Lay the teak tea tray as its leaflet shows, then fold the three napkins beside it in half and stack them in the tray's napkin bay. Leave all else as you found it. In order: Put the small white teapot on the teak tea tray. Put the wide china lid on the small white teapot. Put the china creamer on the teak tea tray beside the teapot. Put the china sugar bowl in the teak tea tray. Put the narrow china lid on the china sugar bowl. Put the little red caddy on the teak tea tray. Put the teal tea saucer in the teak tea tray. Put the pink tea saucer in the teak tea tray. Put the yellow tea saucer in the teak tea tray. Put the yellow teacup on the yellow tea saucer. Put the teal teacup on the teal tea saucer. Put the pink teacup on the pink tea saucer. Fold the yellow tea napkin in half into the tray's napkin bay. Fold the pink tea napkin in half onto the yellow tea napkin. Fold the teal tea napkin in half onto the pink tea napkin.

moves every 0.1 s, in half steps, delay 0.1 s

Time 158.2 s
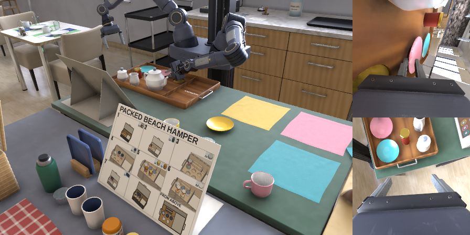C531 R398637705529590468425500434109e442541749 L480672668435546561466411531020e570614582

L507500497
L512502493
L514500489
L517500486
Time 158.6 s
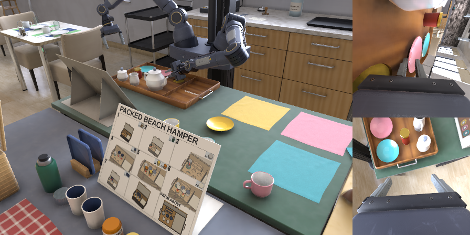C531 R398637705529590468425500434109e442541749 L482672667435546561467411531021e571613582

L517500486
L516500487
L514500489
L514496489
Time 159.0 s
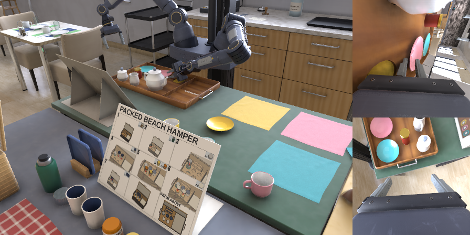C531 R398637705529590468425500434109e442541749 L484672664435546561467411531021e573610581

L512492490
L512488493
L509486495
L509486495
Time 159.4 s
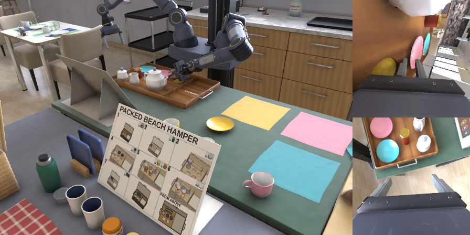C531 R398637705529590468425500434109e442541749 L486671662435546561466411531021e575606580

L509484495
L509486492
L509486492
L509486495
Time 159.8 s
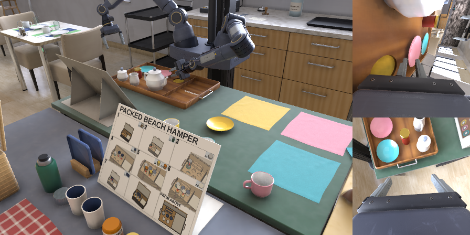C531 R398637705529590468425500434109e442541749 L488668661435546561466411531021e576602580

L509484495
L509484495
L509486492
L508490494
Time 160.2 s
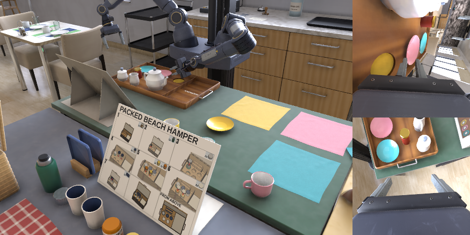C531 R398637705529590468425500434109e442541749 L489665660435546561466411531021e578598580

L506492495
L504494499
hold
hold
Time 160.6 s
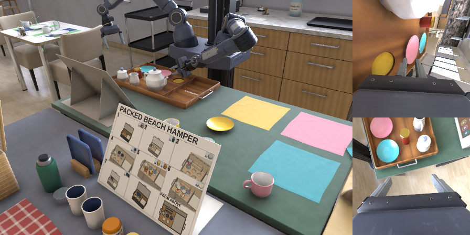C531 R398637705529590468425500434109e442541749 L490664659435546561466411531021e578595580

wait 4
L509494495
L517488486
L525482474500498500500
L532476466500498500505e529440507
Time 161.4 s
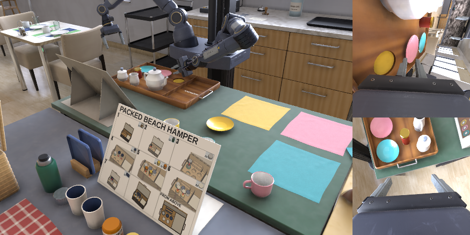C531 R398637705529590468425500434109e442541749 L492662656435546560466411531021e581590580

L541470459499496498500e537424514
L549466453499496498503e545414520
L551462448499496498500e544408529
L550464447499496498500
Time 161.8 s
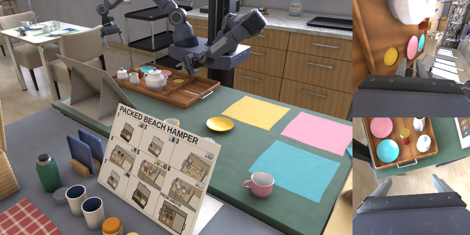C531 R398637705529590468425500434109e442541749 L502654645434547558464412531026e589573584

L550464447499496498500
L550466444500496500500
L547472444500494500500e536442538
L546480439499490498500e539456535
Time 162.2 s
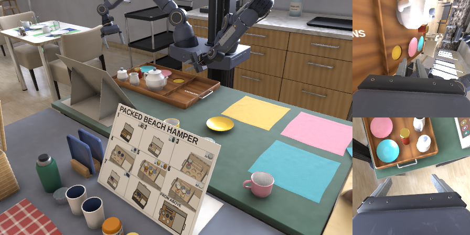C531 R398637705529590468425500434109e442541749 L512648633431548554462412530024e597557593

L544486436499488498500e535466531
L543490432500486500505e530474527
L541496430502484499500e528482521
L540498429500484497500e525488518
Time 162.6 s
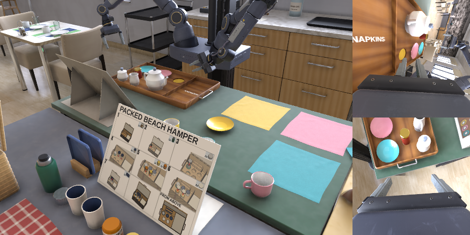C531 R398637705529590468425500434109e442541749 L520646621427549548459413526024e604551599

L540500426499484498500
L540500429500484500505
L543500426500482500497
L542500428499482498500
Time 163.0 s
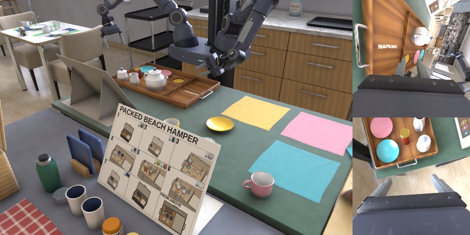C531 R398637705529590468425500434109e442541749 L530646603422550538455413521029e608549602

L540500429499482498500e518500509
L540500426499484498500e518504506
L542500428499484498500e515506503
L540500429499484498500e511506501
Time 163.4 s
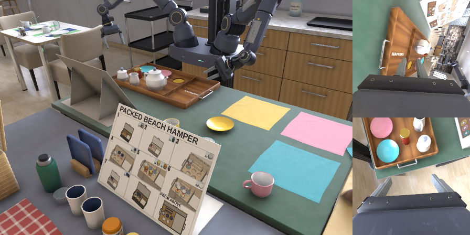C531 R398637705529590468425500434109e442541749 L538646588419551528451414516026e611549603

L542500428500482500500e510508500
L540500426500482500500e512510498
L542498428499484498500e510512497
L540500429499484498500
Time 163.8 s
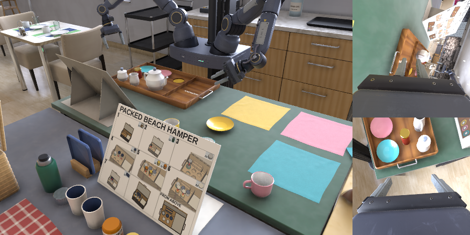C531 R398637705529590468425500434109e442541749 L545646575417552519449414511026e613551603

L542502428499482498500
L540502429499482498500
L539506427499484498500
L535510428499484498500e509528485
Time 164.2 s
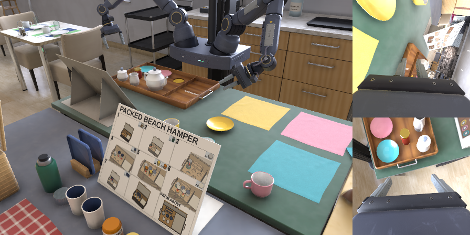C531 R398637705529590468425500434109e442541749 L554647559416553509447415505026e614554601

L530518429500486500500e509538480
L530522426500486500500e505542478
L528528426499486498500e500546474
L526530427499486498500e498548476
